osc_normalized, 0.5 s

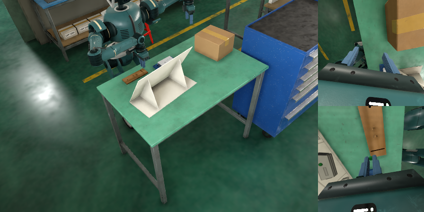R 320 -71 883, -1 -1 -100, -100 -1 1, 10. L 252 411 1004, 0 0 -100, 94 -35 0, 70. Base. Camera 1579 -762 1943, -59 37 -72, 60 79 -9

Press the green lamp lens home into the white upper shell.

[0.106, 0.519, 0.014, 0.000, 0.000, 0.000, 0.87, 0.000, 0.000, 0.000, 0.000, 0.000, 0.000, -0.27, 0.000, 0.000, 0.000]
